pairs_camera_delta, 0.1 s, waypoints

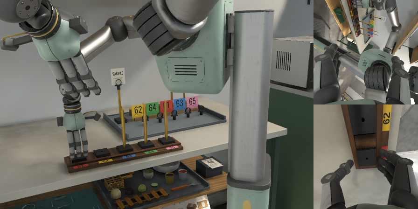R -292 165 1193, 3 96 27, 38 24 -89, 61, tips 0 -40 144, 23 40 147, 0 39 147, -23 38 147. L -150 -97 656, 19 22 96, -12 -96 24, 126, tips 0 76 145, 23 -74 147, 0 -74 147, -23 -74 147. Base. Camera 527, -3 -96 -27

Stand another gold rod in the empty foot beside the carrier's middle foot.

R: position x=+3 y=-23 z=+10 rotation rx=-0.7 ry=-0.9 rz=-0.7 grip=-1 thumb thumb_x=+0 thumb_y=+0 thumb_z=+0 index index_x=+0 index_y=-1 index_z=+0 ring ring_x=+0 ring_y=+0 ring_z=+0 | L: position x=+0 y=+0 z=+0 rotation rx=-0.7 ry=-0.2 rz=+0.2 index index_x=+0 index_y=+0 index_z=+0 middle middle_x=+0 middle_y=+0 middle_z=+0 ring ring_x=+0 ring_y=+0 ring_z=+0 | base forward=+0 left=+0 turn_left=+0.0
